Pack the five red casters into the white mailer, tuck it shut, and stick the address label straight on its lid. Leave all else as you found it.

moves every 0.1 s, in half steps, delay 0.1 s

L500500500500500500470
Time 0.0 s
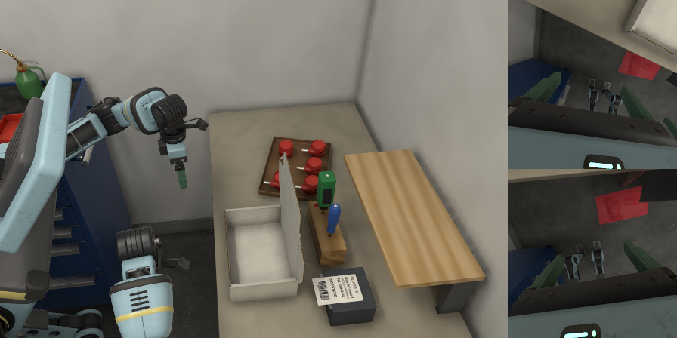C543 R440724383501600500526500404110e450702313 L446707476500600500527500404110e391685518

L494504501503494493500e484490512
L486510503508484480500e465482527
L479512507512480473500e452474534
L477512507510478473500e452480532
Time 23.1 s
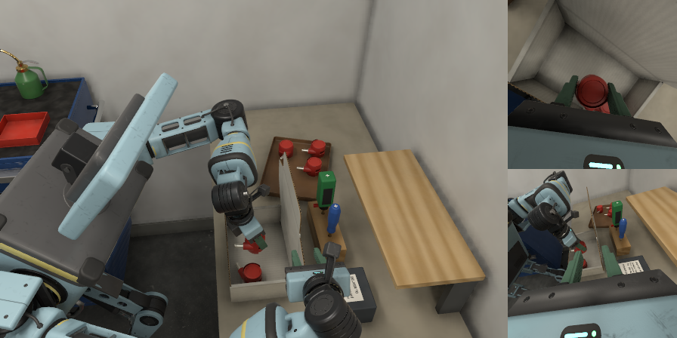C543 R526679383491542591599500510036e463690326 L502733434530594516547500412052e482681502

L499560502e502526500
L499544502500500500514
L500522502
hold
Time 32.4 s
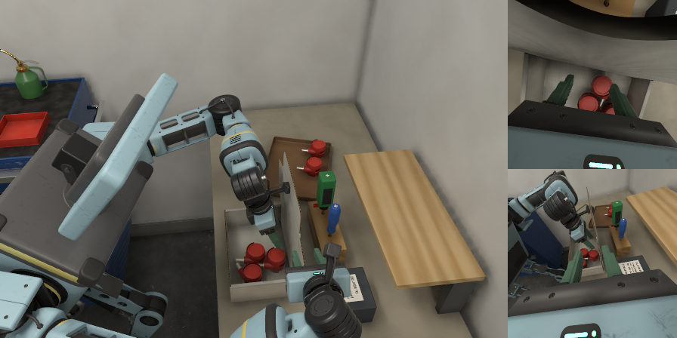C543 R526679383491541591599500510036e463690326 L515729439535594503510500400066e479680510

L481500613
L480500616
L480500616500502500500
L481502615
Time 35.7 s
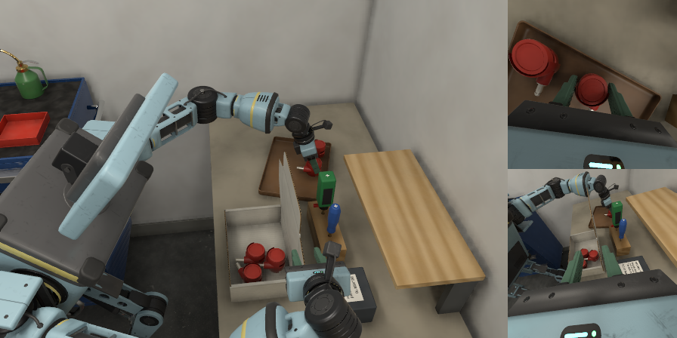C543 R526678383491542591599500510036e463690326 L553747525535594501504500400055e458691540

hold
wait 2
L500492500
L500446500
L498398499
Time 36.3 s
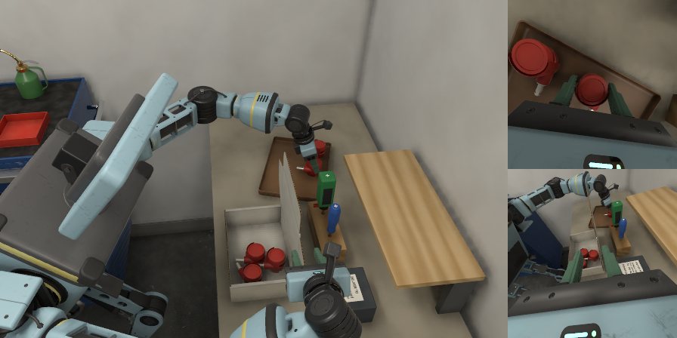C543 R526679383491542591599500510036e463690326 L553747525534594501504500400055e458690540

L476384487500498500500
L453404474
L428446457500498500500e458482532
L408482439500496500500e447496539
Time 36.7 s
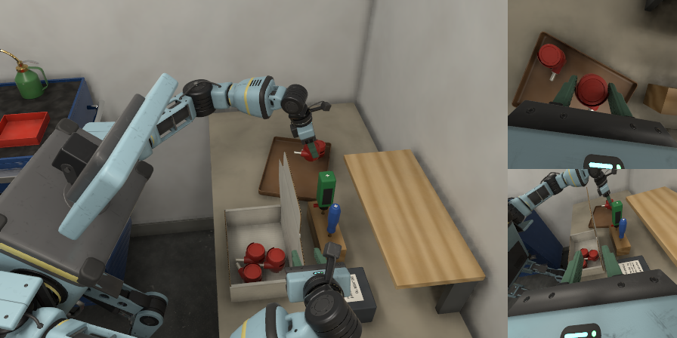C543 R526679383491541591599500510036e463690326 L548725523535594502505500400055e455685542

L396502434e447506537
L392508433499496502500e453508529
L395508428e461504519
L402510422499496502500e478502509
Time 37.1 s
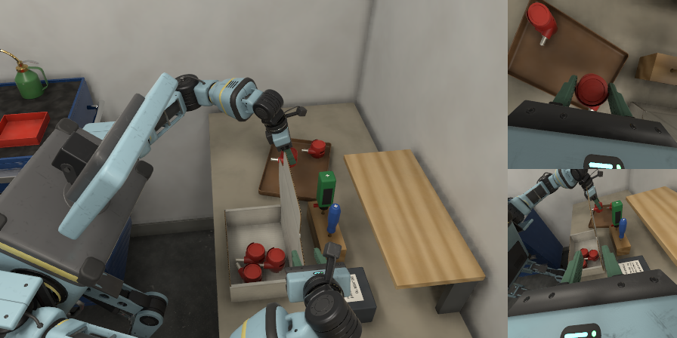C543 R526679383491542591599500510036e463690326 L527723509535593503508500400055e444685549

L417510408499496502500e505496497
L436508394499496502500e538490477
L469506382500496502500e572484455
L496506376500496500500e591482434
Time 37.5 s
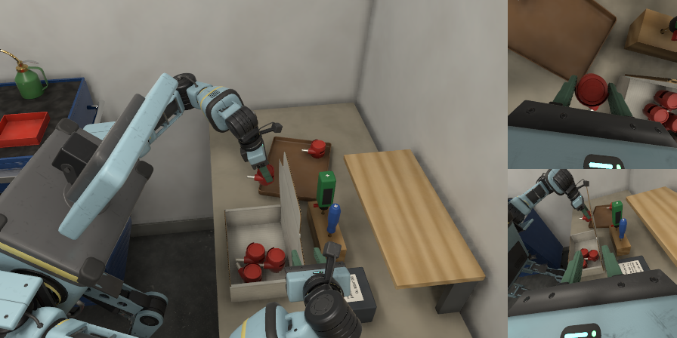C543 R526679383491542590599500510036e463690326 L509724489535594504511500401055e445684549

L514506374498496500500e596480418
L521504376e590484411
L519502395500498500500e573484415
L513502415500498500500
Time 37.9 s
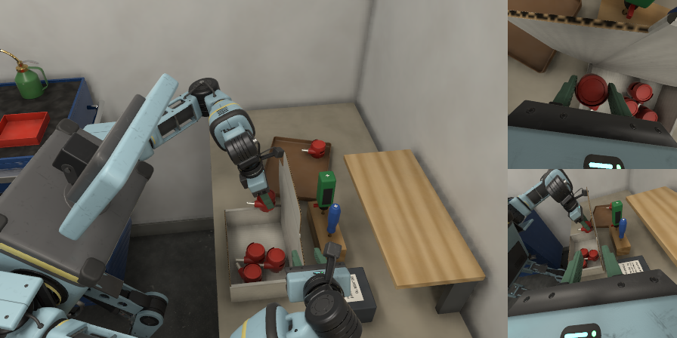C543 R526679383491542590599500510036e463690326 L511726463534594505514500401055e465680532

L509500440
L507500461
L507498476
L503498487500498500500
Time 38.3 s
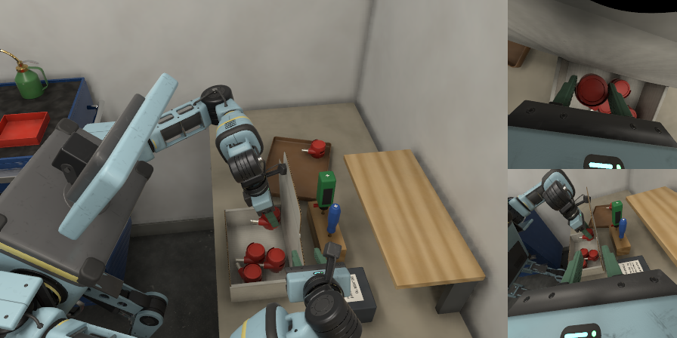C543 R526679383491542591599500510036e463690326 L513726450534594505515500401055e474678520

L501500494
hold
hold
hold
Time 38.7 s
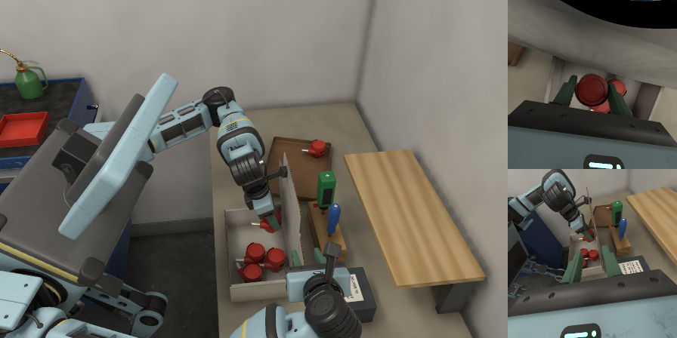C543 R526679383491542591599500510036e463690326 L514726447534594506516500401055e475678518

L500532500
L501566498
L502580500e503532503
L502572501
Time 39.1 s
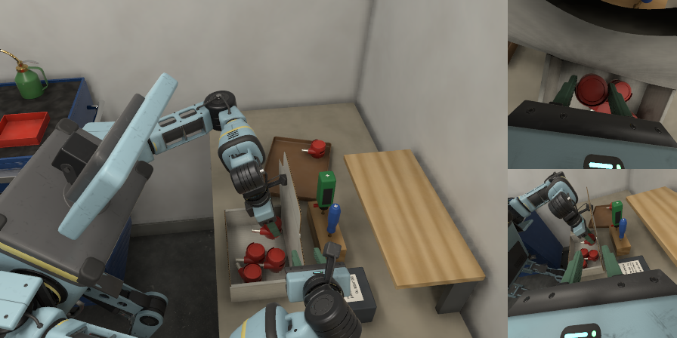C543 R526679383491542591599500510036e463690326 L514733447534594506516500401054e475682518

L502558501
L502544501500500500515
L500524500500500498511
hold
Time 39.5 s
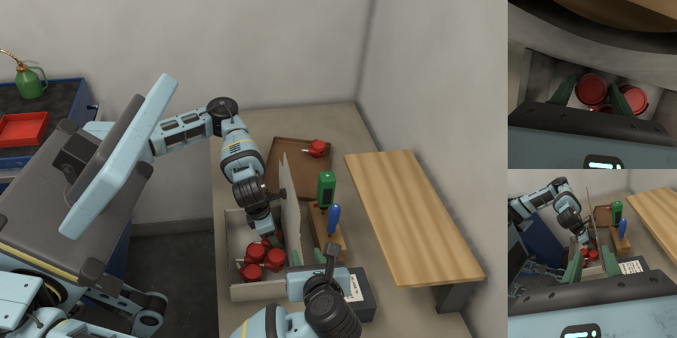C543 R526679383491542591599500510036e463690326 L515747447534594506516500401068e476688518

hold
L500490500
L500448502
L500406510e489454515
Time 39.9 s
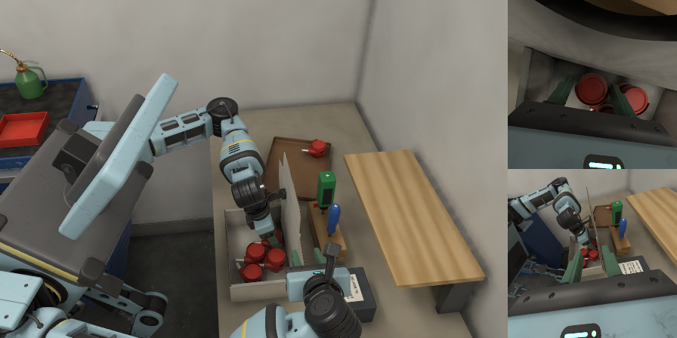C543 R526679383491542591599500510036e463690326 L514745447534594506516500401066e476688518

L490412547500502502500e469456544
L483442586
L477476612500502502500
L477494620500502500500
